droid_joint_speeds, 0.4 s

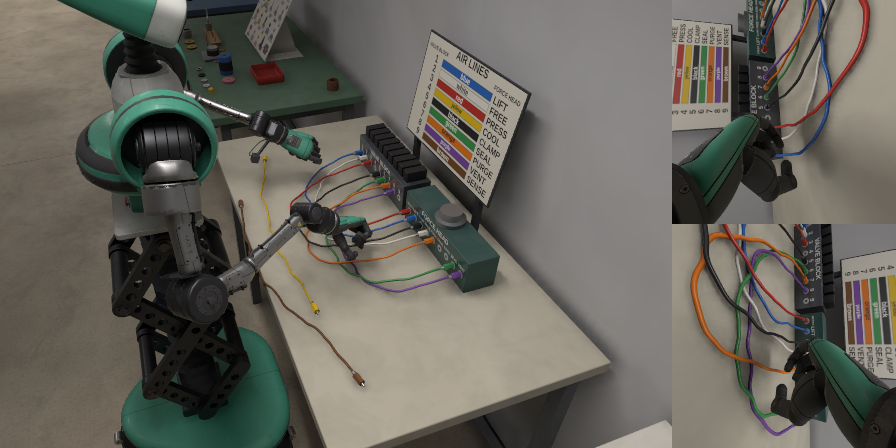R joints -5 29 -24 118 0 -54 -19, 439 -182 59, 40 -41 -82, 70 71 -1, 11, tips 18 29 106, 18 65 107, 6 43 74, -10 41 66, -21 39 60. L joints 0 62 -30 112 11 -29 -4, 465 300 62, 52 39 -76, -61 79 -2, 10, tips 18 -29 106, 17 -65 108, 6 -43 74, -10 -40 66, -22 -39 59. Torso joints 351. Base. Camera 6 -1169 982, 27 74 -61, 94 -35 0

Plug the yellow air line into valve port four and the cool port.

[-0.60, -0.28, 0.16, 0.31, -0.88, -0.21, 0.56, 0.89, 0.000, 0.000, 0.000, 0.000, 0.000, 0.000, 0.000, 0.000, 0.000, 0.000, 0.000, 0.000, 0.000, 0.000, 0.000, -0.92, -0.09, 0.72, 0.25, -0.71, -0.35, 0.74, 0.89, 0.000, 0.000, 0.000, 0.000, 0.000, 0.000, 0.000, 0.000, 0.000, 0.000, 0.000, 0.000, 0.000, 0.000, 0.000, 0.002, 0.000, 0.000, 0.000]
